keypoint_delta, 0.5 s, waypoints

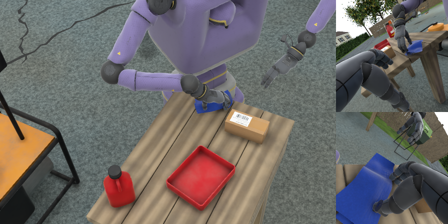R 107 1296 1142, 4 100 0, 99 -4 16, 63, tips 27 0 105, 26 78 107, 7 78 107. L 335 1245 1239, -35 94 -4, 60 26 76, 83, tips 17 11 104, 26 -92 107, 7 -92 107. Camera 2112, -5 75 66, 100 6 0

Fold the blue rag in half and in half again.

R503503511505499525495499468t501501500i500501500m500500500 L500500500
